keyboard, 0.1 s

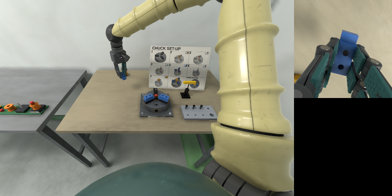R -168 373 622, -1 100 0, -81 -1 -58, 24. Base. Head -21 44. Camera 522, 0 69 72, 100 0 0

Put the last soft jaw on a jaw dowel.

> d22 s8 e4 x24
